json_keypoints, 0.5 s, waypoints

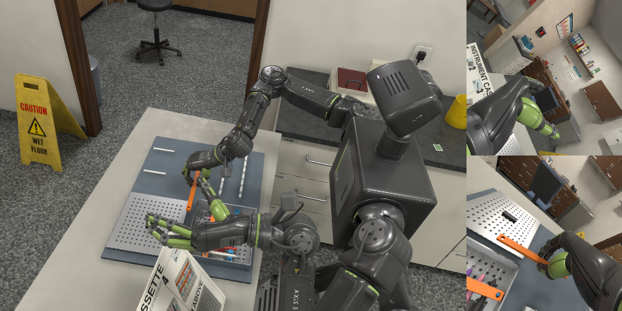R 519 -66 966, 11 0 -99, 99 1 11, 9, tips 15 35 124, 24 59 126, 6 60 125, -10 42 56, -22 42 51. L 470 303 1334, 83 -56 3, -56 -82 10, 96, tips 15 12 123, 21 -106 124, 4 -106 125, -13 -107 122, -28 -104 102. Base. Camera 355 696 1839, 5 -72 -69, -98 -15 9
{"right": {"points": [505.2, -66.7, 1085.7, 504.2, -66.2, 964.8, 533.0, -66.1, 968.1], "thumb": [14.9, 35.0, 124.5], "index": [23.6, 58.5, 125.7], "middle": [5.6, 59.5, 125.2], "ring": [-10.1, 42.0, 56.2], "little": [-21.8, 41.9, 50.9]}, "left": {"points": [370.1, 369.9, 1329.9, 437.3, 255.2, 1339.4, 502.0, 350.8, 1327.9], "thumb": [15.1, 12.0, 123.1], "index": [21.1, -105.6, 124.2], "middle": [4.0, -106.2, 125.3], "ring": [-12.5, -106.9, 121.5], "little": [-28.1, -104.4, 102.2]}, "base": [0.0, 0.0, 0.000]}

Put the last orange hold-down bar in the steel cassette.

{"right": {"points": [390.7, 24.8, 1083.6, 393.5, 25.3, 963.2, 413.4, 25.4, 965.3], "thumb": [16.3, 51.6, 119.0], "index": [21.9, 49.2, 122.3], "middle": [5.4, 52.7, 122.3], "ring": [-10.5, 41.5, 56.9], "little": [-21.4, 42.0, 50.7]}, "left": {"points": [370.0, 370.3, 1329.6, 437.2, 255.6, 1339.2, 501.9, 351.2, 1327.9]}, "base": [0.1, 0.0, 0.000]}
